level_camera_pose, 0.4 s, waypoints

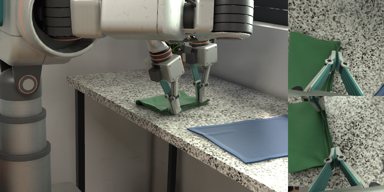R 108 423 1407, 28 93 26, 68 0 -73, 0. L 198 414 1517, 10 99 10, 69 0 -72, 2. Camera 443, 1 26 96, 100 -3 0
R527606602528593526568500427000 L550604629510599510569500428002

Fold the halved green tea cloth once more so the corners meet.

R526599602528593525567500426000 L550601630510599510569500428021
